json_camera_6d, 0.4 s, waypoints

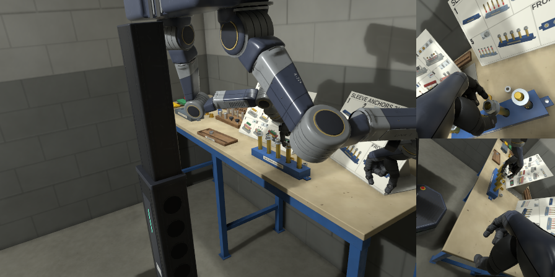R 475 128 827, 9 93 35, -35 -30 89, 23, tips 16 20 124, 15 73 125, 7 43 74, -10 41 66, -21 39 60. L 325 13 1210, 8 93 36, -78 28 -56, 20, tips 15 -22 124, 15 -72 125, 6 -43 74, -10 -40 66, -21 -39 59. Base. Camera 595, -8 -93 -35
{"right": {"position": [0.475, 0.128, 0.827], "rotation": [-0.932, 0.200, -0.303, -0.353, -0.301, 0.886], "gripper": 0.023, "thumb": [0.016, 0.020, 0.124], "index": [0.015, 0.073, 0.125], "middle": [0.007, 0.043, 0.074], "ring": [-0.010, 0.041, 0.066], "little": [-0.021, 0.039, 0.060]}, "left": {"position": [0.325, 0.013, 1.210], "rotation": [0.617, 0.234, -0.751, -0.783, 0.282, -0.555], "gripper": 0.020, "thumb": [0.015, -0.022, 0.124], "index": [0.015, -0.072, 0.125], "middle": [0.006, -0.043, 0.074], "ring": [-0.010, -0.040, 0.066], "little": [-0.021, -0.039, 0.059]}, "base": [0.000, 0.000, 0.000]}

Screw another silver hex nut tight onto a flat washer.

{"right": {"position": [0.475, 0.128, 0.827], "rotation": [-0.932, 0.200, -0.303, -0.353, -0.300, 0.886], "gripper": 0.022, "thumb": [0.016, 0.020, 0.124], "index": [0.016, 0.072, 0.125], "middle": [0.007, 0.043, 0.074], "ring": [-0.010, 0.040, 0.065], "little": [-0.021, 0.039, 0.060]}, "left": {"position": [0.325, 0.014, 1.210], "rotation": [0.615, 0.238, -0.752, -0.785, 0.280, -0.553], "gripper": 0.015, "thumb": [0.015, -0.027, 0.124], "index": [0.015, -0.066, 0.125], "middle": [0.006, -0.043, 0.074], "ring": [-0.010, -0.040, 0.065], "little": [-0.021, -0.040, 0.059]}, "base": [0.000, 0.000, 0.000]}
